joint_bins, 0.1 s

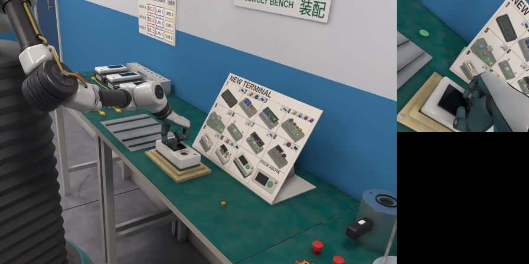R joints -24 45 100 19 -42 40, 345 -479 60, 0 0 -100, 94 -34 0, 10, tips 18 29 106, 18 64 108, 6 44 74, -10 40 66, -22 39 59. Torso joints 458. Base. Camera -566 -1193 625, 75 51 -41, 58 -81 5

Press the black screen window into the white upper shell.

129 126 126 128 129 125 25 128 128 128 128 128 128 128 128 128 128 128 128 128 128 128 128 128 128 128
